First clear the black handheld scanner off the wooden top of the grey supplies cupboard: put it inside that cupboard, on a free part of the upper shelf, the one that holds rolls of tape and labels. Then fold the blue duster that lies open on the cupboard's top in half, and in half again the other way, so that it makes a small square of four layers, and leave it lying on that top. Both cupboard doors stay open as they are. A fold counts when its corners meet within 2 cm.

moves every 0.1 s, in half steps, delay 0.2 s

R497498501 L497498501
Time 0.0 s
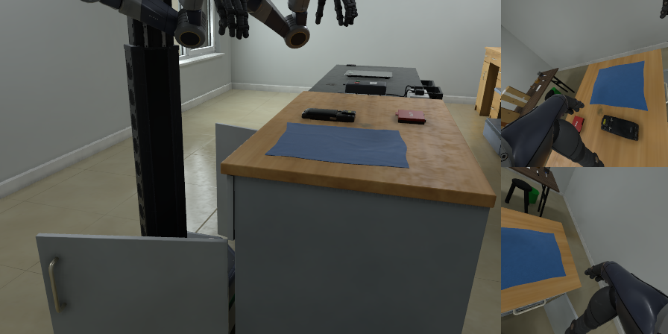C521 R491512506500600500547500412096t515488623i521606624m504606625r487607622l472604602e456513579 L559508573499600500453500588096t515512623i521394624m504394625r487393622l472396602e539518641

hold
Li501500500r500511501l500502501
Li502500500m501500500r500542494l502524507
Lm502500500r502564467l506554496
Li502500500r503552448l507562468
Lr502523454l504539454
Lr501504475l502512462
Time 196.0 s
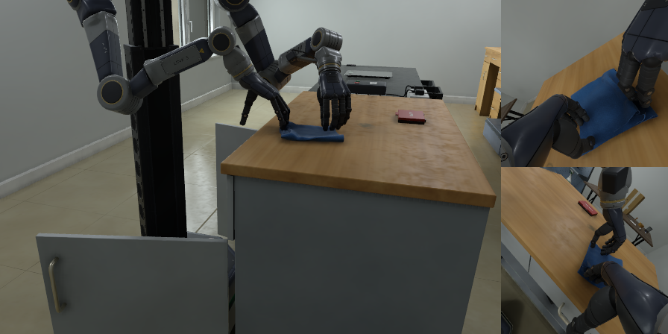C521 R511571526495600506600505497091t515494625i521599626m504601625r487600622l472599605e417553521 L553572525501600497493503600028t515475624i521432626m503432625r488431622l473430609e521554613

Rm500496500
R497498501494500499500
R499496502488500501500
R505494504484500501500
R507494503484500501500m500499500
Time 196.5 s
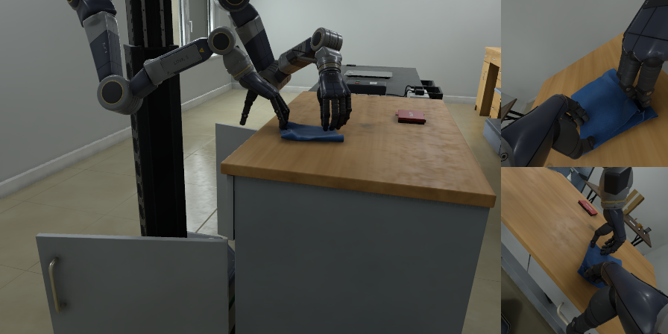C521 R510571526495600501600505497089t515494625i521599626m504598625r487600622l472599605e418553521 L553572525501600497493503600028t515475624i521432626m504432625r488431622l473430609e521554613

R511496500489500500500m500502500
R516498499
R518498499
R516500499m500501500
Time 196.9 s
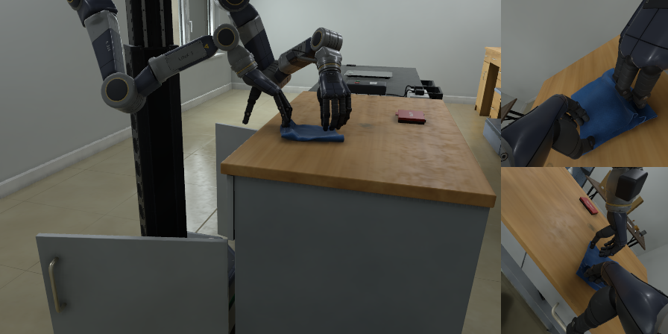C521 R513571526495600493600505497089t515494625i521599626m504598625r487600622l472599605e421552520 L553572525501600497493503600028t515475624i521432626m504432625r488431622l473430609e521554613

R515500500
R514500504 Lm499500500
R510500502
R504504500
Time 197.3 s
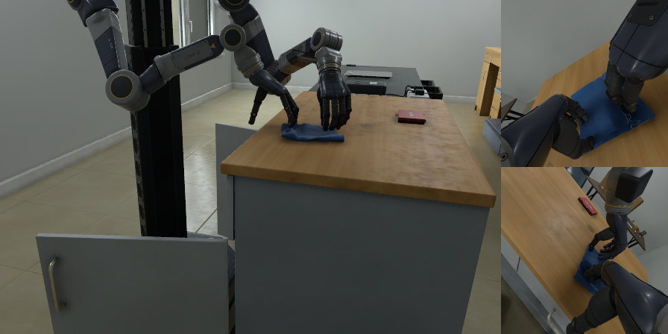C521 R517571526495600493600505497090t515494625i521599626m504599625r487600622l472599605e424550519 L553572525501600497493503600028t515475624i521432626m504432625r488431622l473430609e521554613

R501504503
R499504502 Lm500499501
R497504501m500501500
hold
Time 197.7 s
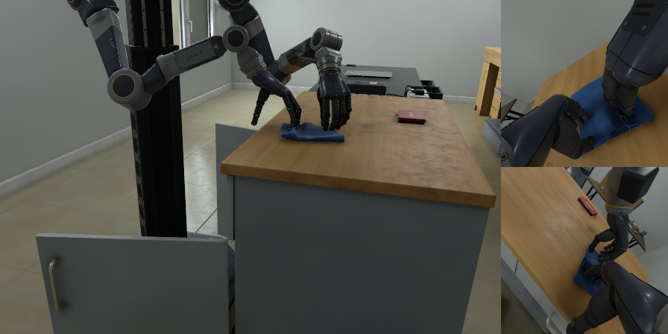C521 R518571526495600493600505497090t515494625i521599626m504599625r487600622l472599605e424550520 L553572525501600497493503600028t515475624i521432626m503432625r488431622l473430609e521554613

Lm501500500
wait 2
R496502500502500501500
R491502500504500502500m501501500
R486502502
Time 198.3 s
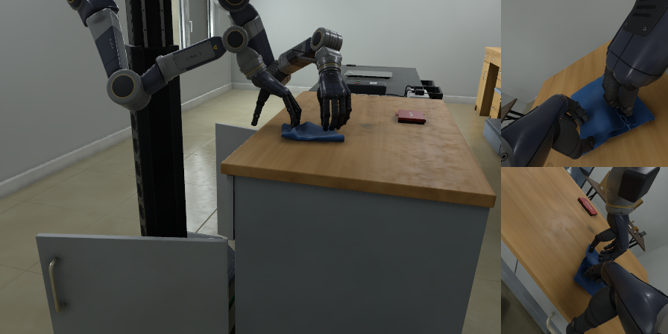C521 R518572526495600493600504497090t515494625i521599625m504599625r487600622l472599605e424550520 L553572525501600497493503600027t515475624i521432626m504432625r488431622l473430609e521554613

R483502503502500501500i499500500 Lm500499500
R481502502
R479502502
R481502502m500498500 Lm499499501
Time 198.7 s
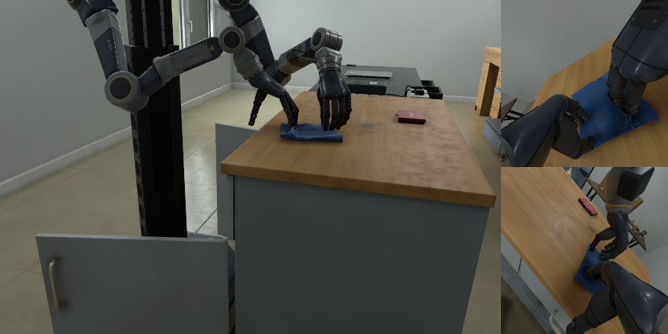C521 R515572526496600495600504497091t515494625i521600625m504601625r487600622l472599605e422551520 L553572525501600497493503600028t515475624i521432626m504432625r488431622l473430609e521554613

R483502503
Ri501500500
Rm500497500
Ri501499500
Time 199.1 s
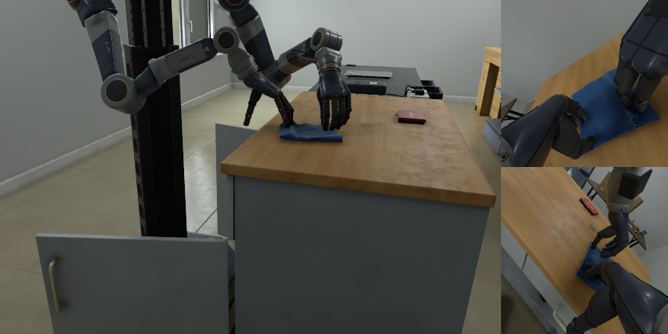C521 R513572527495600495600504497091t515494625i520600625m504601625r487600622l472599605e419553521 L553572525501600497493503600028t515475624i521432626m504432625r488431622l473430609e521554613

Rm500496501
Lm500499500
R496500500
R496496500502500501500m499496501
R497490501504500502500 Lt501501501
R501484503
R505480504m500501500
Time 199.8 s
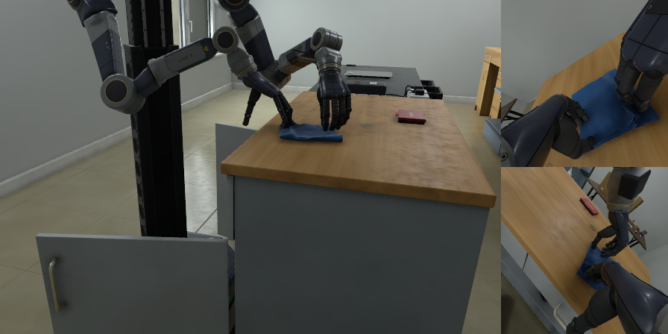C521 R512571527495600496600505497090t515494625i521599625m504598626r487600622l472599605e420553521 L553572525501600497493503600028t515475624i521432626m504432625r488431622l473430609e521554613

R512486503m500502499
R518492499 Lm501500501
R521498498
R520502500m501501500 Lt500502500
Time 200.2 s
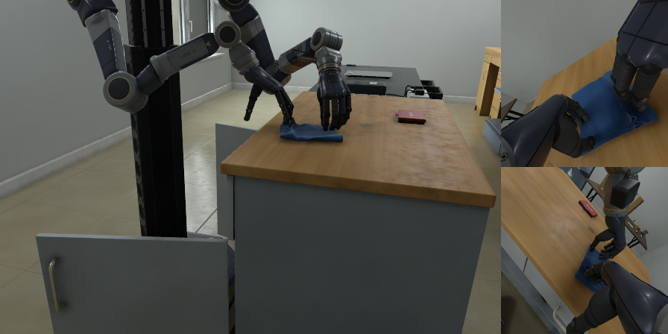C521 R514568527494600496600505497089t515494625i521599625m503598625r487600622l472599605e423550520 L553572525501600497493503600027t515474625i521432626m504431625r488431622l473430609e521554613

R518504499
R516506499 Lm500499500
R513506500
R512508499 Lt500501500m499499500
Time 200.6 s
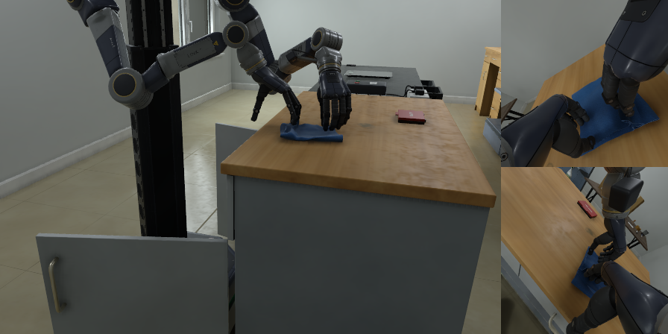C521 R519569527494600497600506497090t515494625i521599625m504599625r487600622l472599605e426548519 L553572525501600497493503600028t515475625i521432626m505432626r488431622l473430609e521554613

R509508500
R504508502
hold
R497502501
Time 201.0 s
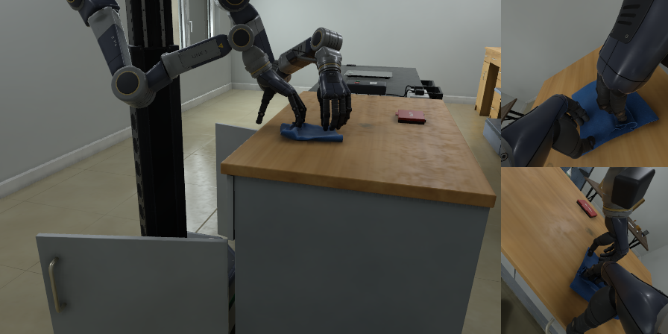C521 R522571527495600497600505497090t515494625i521599625m504599625r488600622l472599605e427548519 L553572525501600497493503600028t515475624i521432626m504432625r488431622l473430609e521554613

Rm499501500
hold
R497502501502500501500i499501500 Lm500499500
R498502499506500501500 Lt500502500
R497502497512500499500
R498502495518500499500
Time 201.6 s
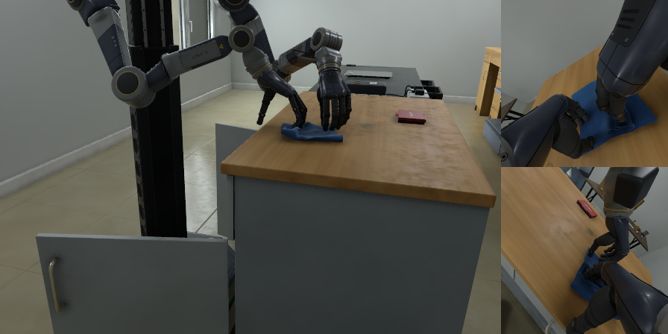C521 R522571527495600498600505497090t515494625i521599625m503599625r488600622l472599605e427548519 L553572525501600497493503600028t515475624i521432626m504431625r488431622l473430609e521554613

R498500495520500500500m501501500
R497500497513500501500i501500500 Lt500501500
Rm501501501
R497502501
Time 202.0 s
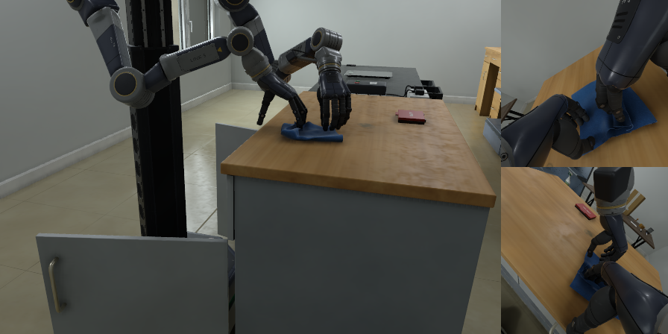C521 R522571526496599510600504498090t515494625i520600625m504599625r488600622l472599605e426548519 L553572525501600497493503600028t515475624i521432626m504431625r488431622l473430609e521554613

Lm501500500
Ri500498501
Ri500504499
hold
Lm499500500
Ri500504499
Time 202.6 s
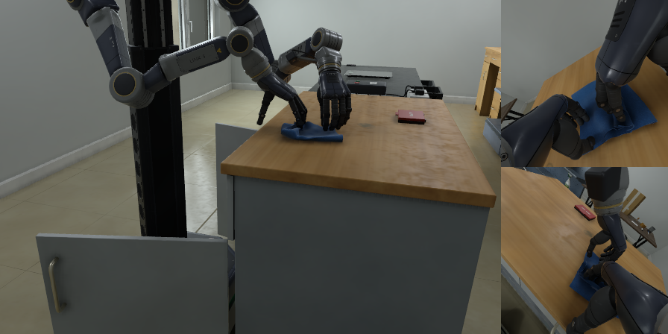C521 R522571526496599510600504497091t515494625i521601625m504600626r488600622l472599605e426548519 L553572525501600497493503600028t515475624i521432626m505432625r488431622l473430609e521554613

Ri500504499
Ri500504499 Lt500501501m500500501
Ri500504499
Ri501504499
Ri501504498
Ri500502499
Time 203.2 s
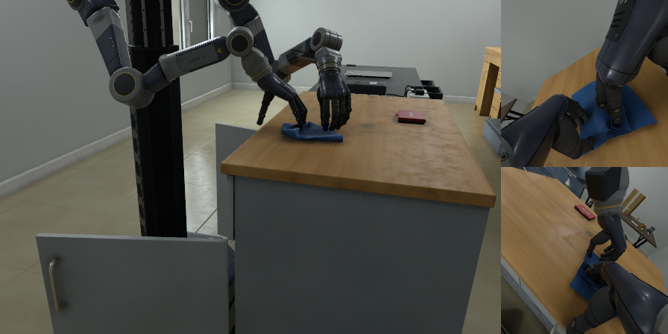C521 R522571526496599510600504497095t515494625i521609623m504600626r488600622l472599605e426548519 L553572525501600497493503600028t515475625i521432626m504432626r488431622l473430609e521554613

Ri500504498
Ri500501499
Ri500501500
Rt500499500i500493503
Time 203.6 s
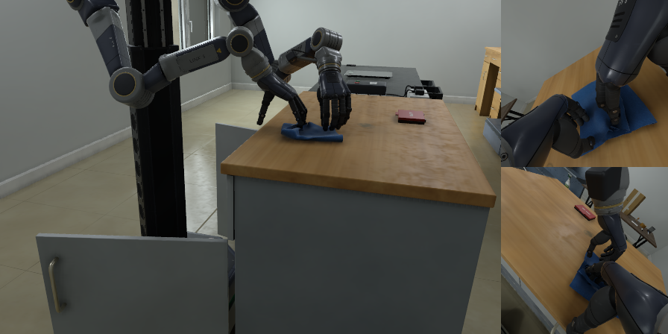C521 R522571526496599510600504497096t515494625i522612621m504600626r488600622l472599605e426548519 L553572525501600497493503600028t515475625i521432626m504432626r488431622l473430609e521554613

R497498501t500501500i499487504r500495500l501497501 Lm500499500
R497490501t501506501i499485504m500499500
R499480502493500501500t501501501i499495502m499500500r500497500 Lt501501500
R503472503482500501500t500505501i500498501m500498500r500499500
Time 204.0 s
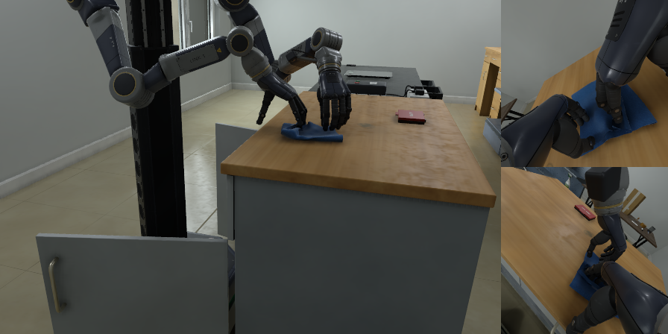C521 R522570526495599510600505498090t515495625i521600625m504600626r488596622l472596606e427548519 L553572525501600497493503600028t515475625i521432626m504432625r488431622l473430609e521554613

R505474504482500501500t500503501i500499501
R510480502
R508490501 Lt500501500
Ri500499500
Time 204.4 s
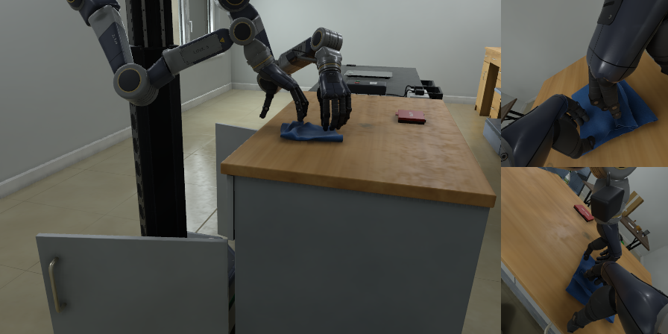C521 R523565526495600500600505497083t515500626i521598627m504598626r488596622l473596606e430545518 L553572525501600497493503600028t515475624i521432626m504431625r488431622l473430609e521554613

Rr500504500l500504499
hold
hold
R498506505497508501500
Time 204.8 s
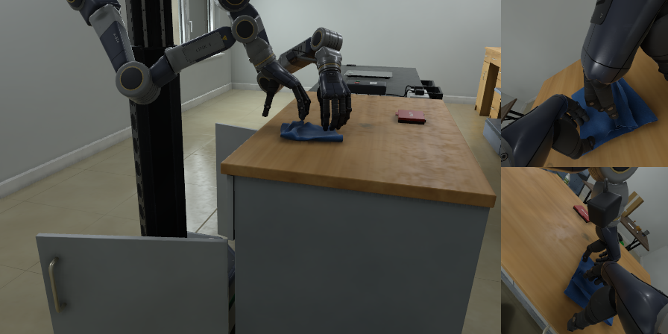C521 R524565526495600501600505497082t515500626i521597627m504598626r488599622l473599605e431545518 L553572525501600497493503600028t515475624i521432626m504432625r488431622l473430609e521554613

R497516512493522501500
R497520512494522499500
R498520505
R496518500r500496500l500497502
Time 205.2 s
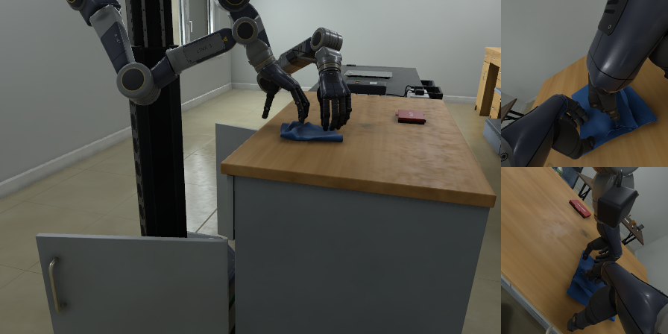C521 R524568528495600498599505485082t515500626i521597627m504598626r488599622l473599605e430546520 L553572525501600497493503600028t515475624i521432626m504432625r488431622l473430609e521554613

R496514498
R497508501
R497506501
R493506501
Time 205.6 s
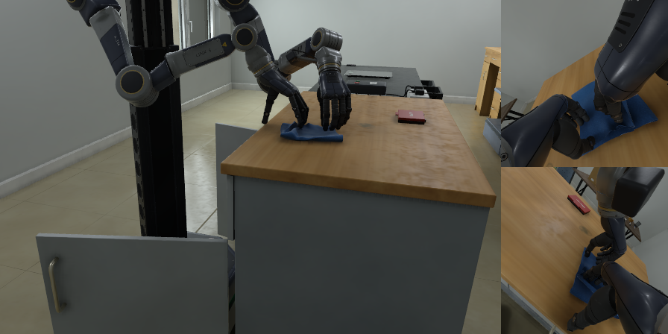C521 R524571528495600498599505485082t515500626i521597627m504598626r488596622l473595607e429548521 L553572525501600497493503600028t515475624i521432626m504431625r488431622l473430609e521554613

R486506502499500502500
R481506502
R479506502
R479506503
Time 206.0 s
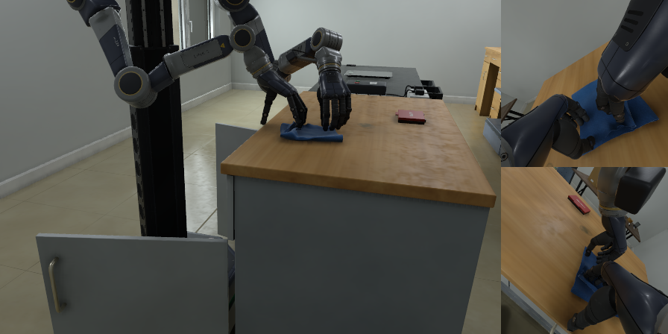C521 R522571528496600497599504485084t515500626i521599626m504599626r488596622l473595607e427549521 L553572525501600497493503600028t515475624i521432626m504431625r488431622l473430609e521554613

R479506503
R480504504
R481504502
R486504502
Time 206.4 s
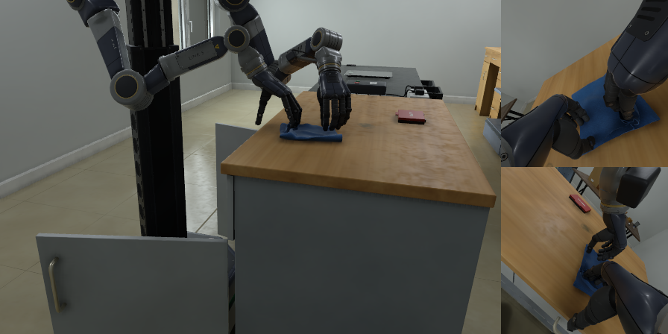C521 R518572529496600497599504484084t515500626i521600626m504599626r488596622l473595607e424551522 L553572525501600497493503600028t515475624i521432626m504432625r488431622l473430609e521554613

hold
hold
Lm500500499
R490504502 Lm500500499
R486504502e494500495 Lm499500500
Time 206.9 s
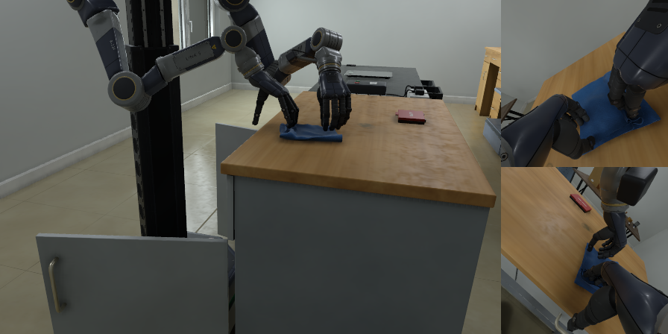C521 R517572529495600497599504484084t515500626i521600626m504600626r488596622l473595607e423551522 L553572525501600497493503600028t515475624i521432626m504432625r488431622l473430609e521554613

R483504503 Lt499500500m500500501
R481504502 Lt499500500
R481504502
R483504503
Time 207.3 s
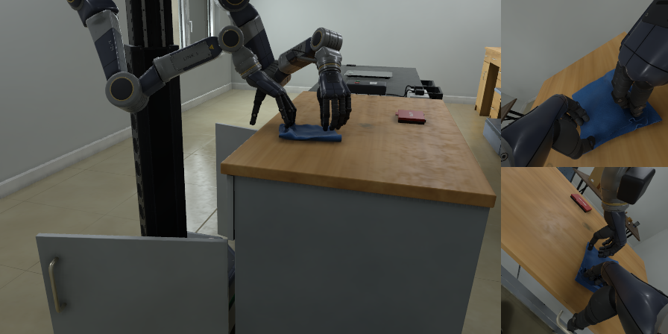C521 R515572529496600497599504485085t515500626i521600626m504600625r488596622l473595607e421552522 L553572525501600497493503600027t515475624i521432626m504432625r488431622l473430609e521554613

hold
hold
hold
R492504503
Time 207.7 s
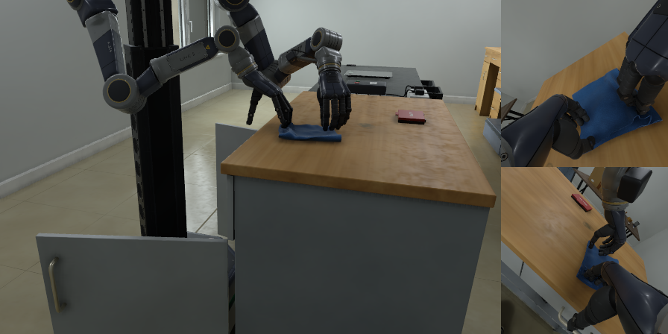C521 R513572529496600497599504485085t515500626i521600626m504600625r488596622l473595607e420553522 L553572525501600497493503600027t515475624i521432626m504432625r488431622l473430609e521554613

R489504504 Lm500499501
R489504506
R489504504
R492506503
hold
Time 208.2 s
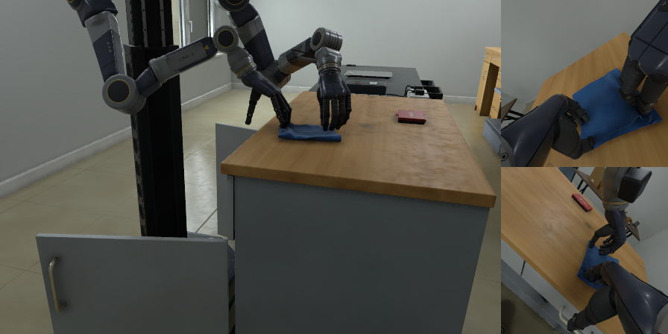C521 R512572530496600497599504484085t515500626i521600626m504600625r488596622l473595607e419553523 L553572525501600497493503600027t515475624i521432626m504432625r488431622l473430609e521554613

R495506502 L498500504489500500500
L498498505480500500500
L500498504485500500500
L504500502
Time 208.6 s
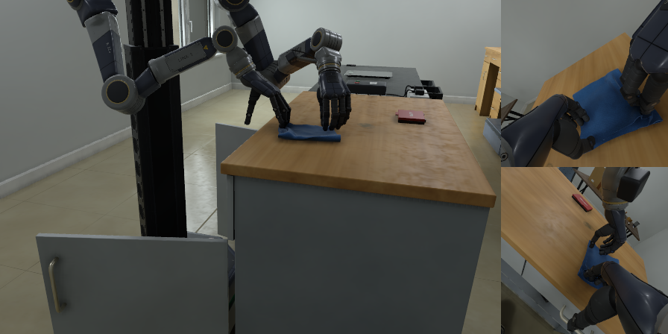C521 R512572530496600497599504484085t515500626i521600626m504601625r488596622l473595607e419554523 L553571525501600492493508599028t515475624i521432626m504432626r488431622l473430609e516556614

L508500501m500500499
L510500502
L510500502t498501501
R495506502 L510500502
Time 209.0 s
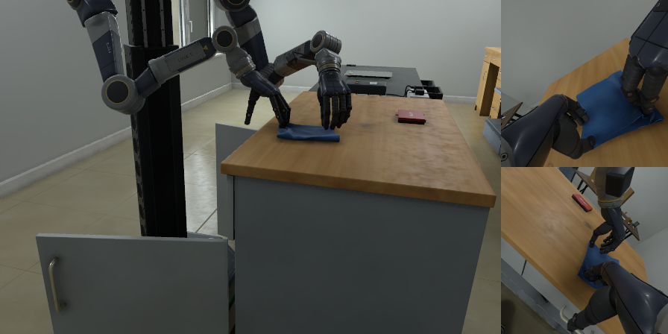C521 R512572530496600497599504484085t515500626i521600626m504600625r488596622l473595607e419554523 L554571525500599488493512599027t516474624i521432626m504431626r488431622l473430609e516556615

L510500502
L508500501
Lt497501500
hold
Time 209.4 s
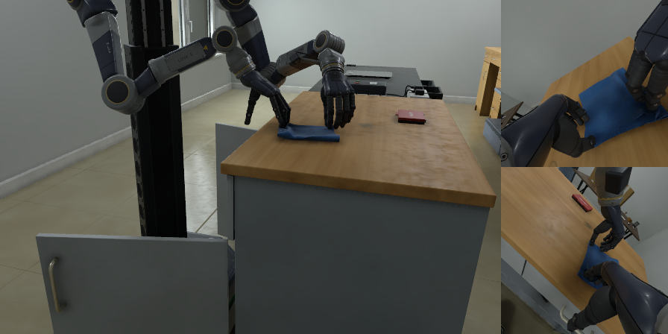C521 R512572530496600497599504485085t515500626i521600626m504601625r488596622l473595607e419554523 L556571525500599488493512599027t517474625i521432626m504431625r488431622l473430609e517556615

Lt496502499
hold
hold
R495500502
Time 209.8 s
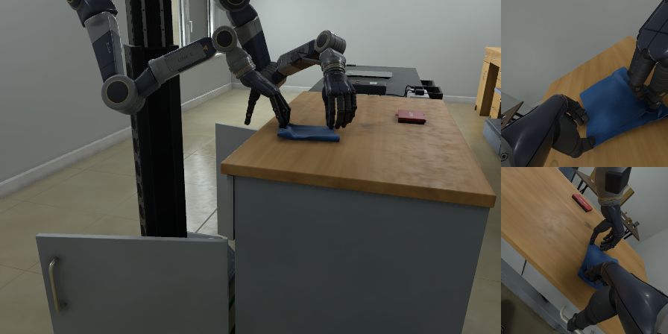C521 R512572530496600497599504485085t515500626i521600626m504601625r488596622l473595607e419554523 L557571525501599488493512599028t515475624i521432626m504431625r488431622l473430609e517556615

R495494502
R496482500 L497492501
R499472497 L498484499501500498500
R503476479500496500500 L497480483504500500500t500500501
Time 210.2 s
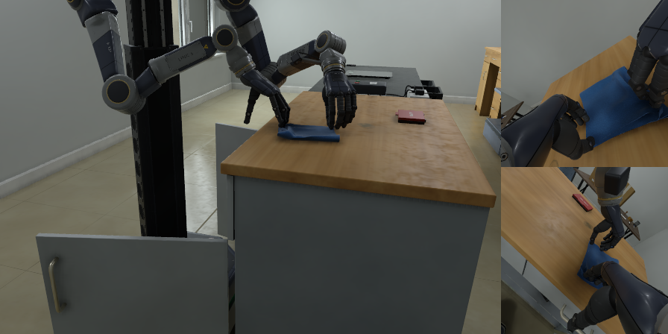C521 R511570530495600497599505485083t515500626i521598626m504599626r488596622l473595607e420553522 L557571525501599488493512599028t513475624i521432626m504431625r488431622l473430609e517556615

R508482458500492500500 L494480464508500501500t502499500
R511488446500492500500 L493486457509500500500
R511488446500492500500 L493492457509500500500t502499500
R511488448500490500500r500504500l499504498 L493492457509500500500e545472470
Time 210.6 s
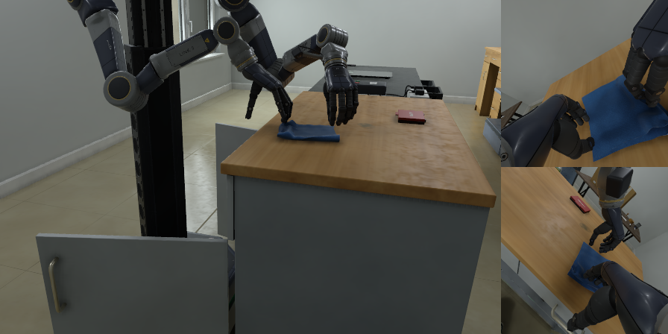C521 R513566522494600497599505489083t515500626i521597627m504598626r488596622l473595607e422550518 L556567519500600493493507599028t514475624i521432626m504431625r488431622l473430609e526551611

R510488454500492500500l499505498 L493492462509500500500e540472470
R504492471501496498500 L495494478e523484479
R500496491
hold
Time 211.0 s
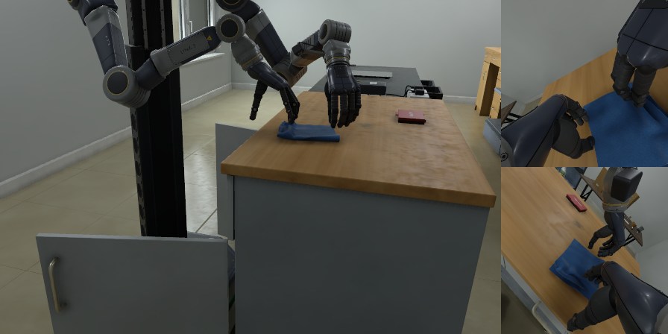C521 R516564512495600497600505495083t515500626i521597627m504598626r488599622l472598606e424547514 L556566511500600499493501600028t515475625i521432626m504431625r488431622l473430609e534546605

hold
L497500501
hold
hold
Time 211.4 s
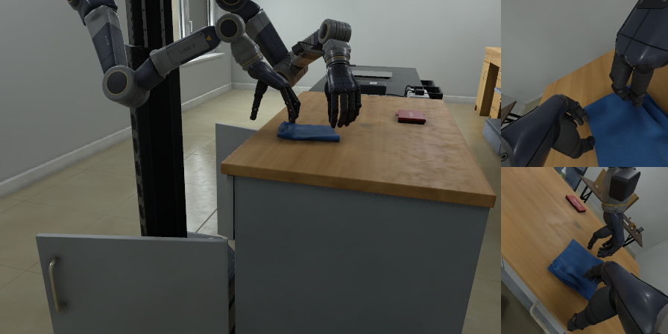C521 R516564512495600497600505495083t515500626i521597627m504598626r488599622l472600605e424547514 L556566512500600499493501600028t515475625i521432626m504431625r488431622l473430609e534547605

L497502501
hold
hold
hold
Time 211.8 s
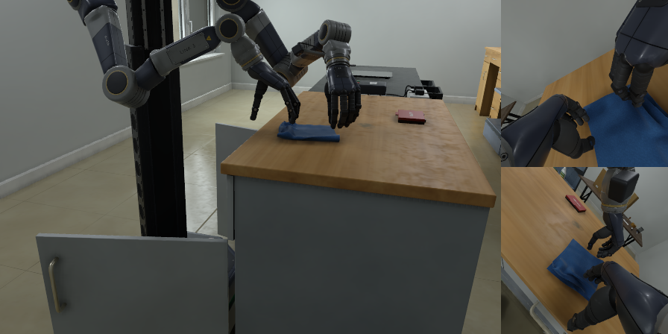C521 R516564512495600497600505495083t515500626i521597627m504598626r488599622l472600605e424547514 L556567512500600499493501600028t515475625i521432626m504431625r488431622l473430609e533547605

R499512502502502501500 L493510501
R499526502 L488520503
R498526504503502499500 L488522503
R497520501 L490516502
R497516501r500496500l500496502 L495512502
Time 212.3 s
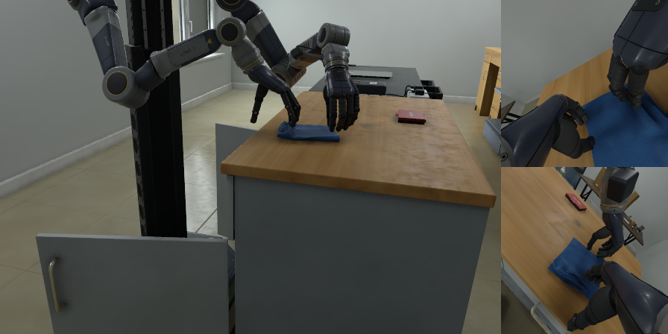C521 R516568513494600498600506494083t515500626i521597627m504598626r488599622l472600605e423548516 L554570512500600499493501600028t515475625i521432626m504431625r488431622l473430609e531549606

R497514501 L497508501
R497510501 L497506501
R496508500
R491506500 Li500500499
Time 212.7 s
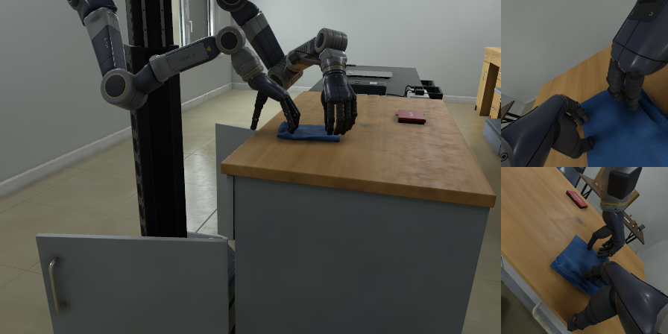C521 R516571513495600499600505493083t515500626i521597627m504598626r488596622l472596607e421549516 L554572512500600499493501600027t515474624i521432626m504431625r488431622l473430609e530549606

R486504502
R481504502499500502500
R479504502
R479504502 Lt501501500
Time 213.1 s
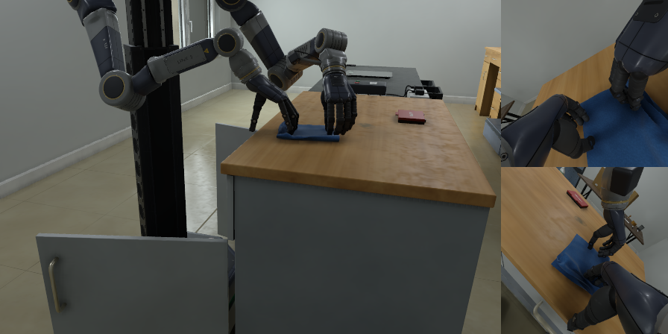C521 R515572513496600499600504493084t515500626i521598626m504600625r488596622l472596607e420551517 L554572512500600499493501600027t515474624i521432625m504431625r488431622l473430609e530549606

R480504500 Li500499501
R482504501
R482504501 Lt499502500
R485506500
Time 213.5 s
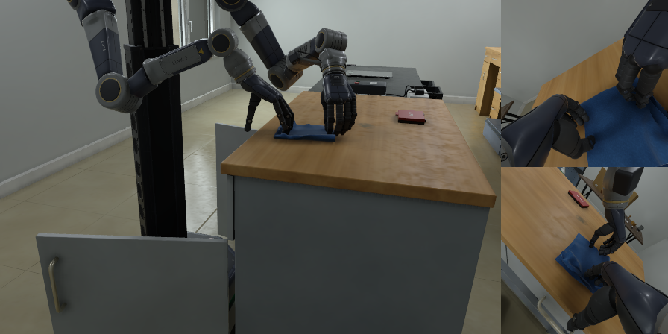C521 R512572513496600498600504493086t515500626i521600626m505602625r488596622l472596607e417552518 L554572512500600499493501600027t516474624i521432625m504431625r488431622l473430609e530549606

R489506500
R491506500 Li500498500
Lt498502500
Lt498502500
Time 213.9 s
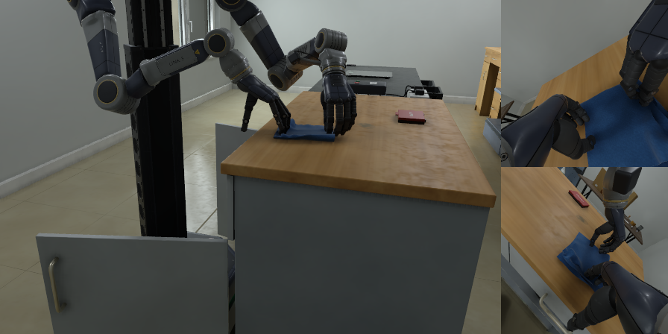C521 R510572513497600498600503493087t515500626i521601625m504603625r488596622l472596607e416553519 L553572512500600499493501600027t516474624i521433625m504431625r488431622l473430609e530549606

Lt498502501
Lt497502501
R496504500 Li500498501
R498500499 Lt497503501
R500492500
R499484502
R500478513499506502500 Li499498500
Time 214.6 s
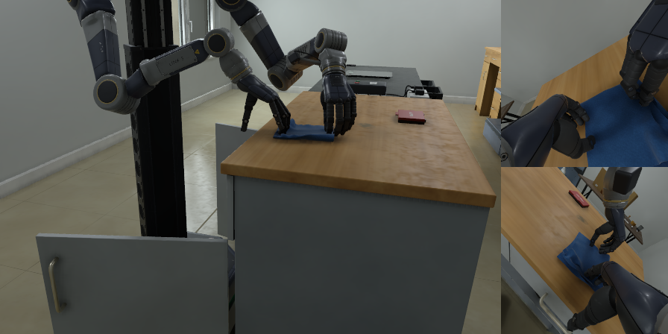C521 R510571513496600498600504493086t515500626i521600626m504602625r488596622l472596607e417552518 L553572512500600499493501600027t516474624i521432626m504431625r488431622l473430609e530549606

R506474531497510501500
R507482547497508501500
R506492536 Lt498503500
hold
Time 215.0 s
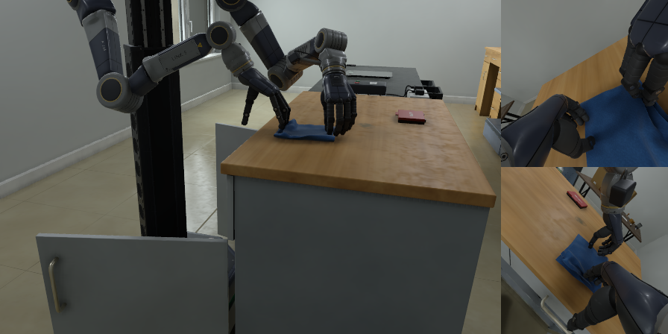C521 R511567518495600498599505489083t515500626i521597627m504598626r488596622l472596607e420551519 L553572512500600499493501600028t515475625i520431625m504431625r488431622l473430609e530549606

Rr500504500l500504498 Li501500500
L498498499
hold
L497500501
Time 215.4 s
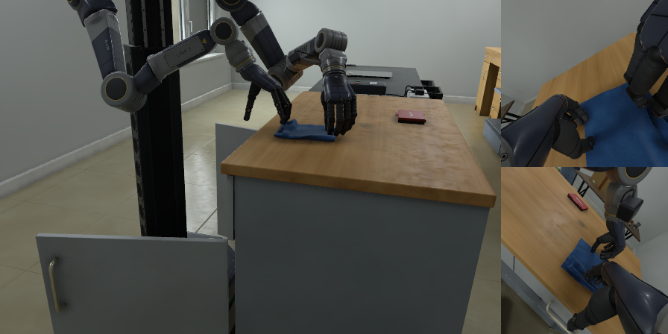C521 R512567521494600497599505488083t515500626i521597627m504598626r488597622l472597606e421551519 L554572512500600499493501600028t514475624i521431625m504431625r488431622l473430609e530549606

Rl500502499 Lt500501500
hold
L497500501
L497496501t501501500
L497488501t501500500
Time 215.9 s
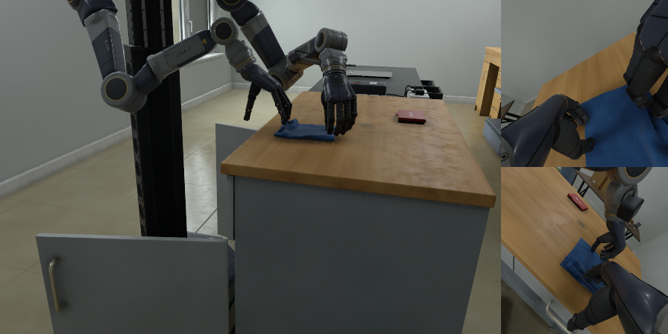C521 R512567521494600497599505488083t515500626i521597627m504598626r488599622l472598605e421551519 L554572512500600499493501600029t514476624i521431625m504431625r488431622l473430609e530549606

R503498517498502499500 L497476501i500501500
R510496540498504499500 L497466501t501499500i500501500
R515496553497504501500 L492466490501508498500
R516498556497504501500 L484470473504524500500t501499500
